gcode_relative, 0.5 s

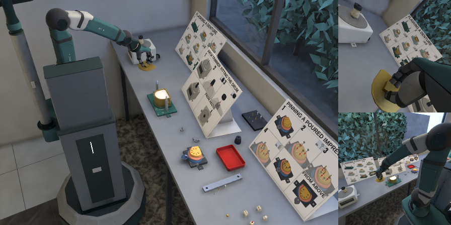R 187 -394 968, -4 -5 -100, 35 -94 3, 18, tips 15 32 124, 22 64 125, 4 65 125. Base. Camera -1295 29 1940, 70 -27 -66, -36 -93 0

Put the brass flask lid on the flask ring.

G91 G1 X-68.5 Y-19.2 Z-3.4 A0.0 B0.5 C-9.3 S2.9
